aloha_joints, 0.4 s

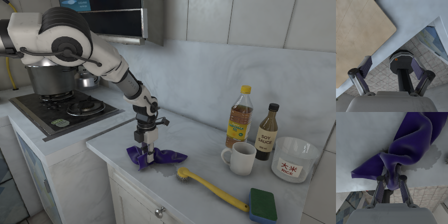R joints 116 73 65 -41 -40 10, 341 -761 24, 0 0 -100, -75 -67 1, 15. L joints 116 0 67 0 -49 0, 679 248 188, 0 0 -100, 0 -100 0, 96. Torso joints 712. Camera -262 -792 497, 90 -7 -42, -7 -100 1
[2.033, 0.002, 1.175, -0.001, -0.856, 0.000, 1.00, 2.022, 1.279, 1.142, -0.716, -0.695, 0.179, 0.16, 0.712]

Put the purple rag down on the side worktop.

[2.032, 0.001, 1.172, -0.001, -0.858, 0.000, 1.00, 1.991, 1.231, 1.167, -0.673, -0.667, 0.197, 0.08, 0.712]
